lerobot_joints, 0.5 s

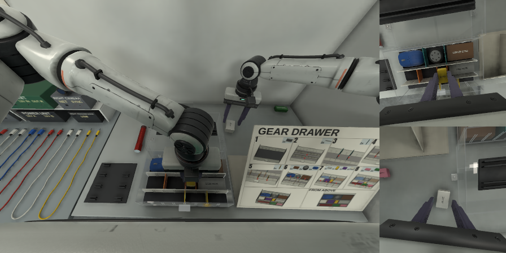R joints 95 32 -110 79 98 -73 -121, 540 -202 53, 0 0 -100, 25 97 0, 58. L joints 103 9 -106 122 94 -71 110, 269 -4 86, 0 0 -100, -1 -100 0, 28. Torso joints 393. Base. Head 0 52. Camera 145 0 515, 62 0 -79, 0 -100 0
{"right_j1.pos": 95.1, "right_j2.pos": 32.5, "right_j3.pos": -110.4, "right_j4.pos": 79.2, "right_j5.pos": 97.7, "right_j6.pos": -73.4, "right_j7.pos": -120.5, "right_grip.pos": 45, "left_j1.pos": 102.9, "left_j2.pos": 8.5, "left_j3.pos": -106.4, "left_j4.pos": 122.1, "left_j5.pos": 93.6, "left_j6.pos": -71.2, "left_j7.pos": 110.4, "left_grip.pos": 22, "t1.pos": 392.6, "forward.pos": 0.0, "left.pos": 0.0, "turn_left.pos": 0.0, "pan.pos": 0.1, "tilt.pos": 51.9}

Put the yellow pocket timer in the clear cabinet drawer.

{"right_j1.pos": 95.1, "right_j2.pos": 32.5, "right_j3.pos": -110.4, "right_j4.pos": 79.3, "right_j5.pos": 97.7, "right_j6.pos": -73.4, "right_j7.pos": -120.5, "right_grip.pos": 45, "left_j1.pos": 101.1, "left_j2.pos": 8.5, "left_j3.pos": -108.5, "left_j4.pos": 122.2, "left_j5.pos": 90.4, "left_j6.pos": -69.6, "left_j7.pos": 110.7, "left_grip.pos": 17, "t1.pos": 392.7, "forward.pos": 0.0, "left.pos": 0.0, "turn_left.pos": 0.0, "pan.pos": 0.2, "tilt.pos": 51.9}
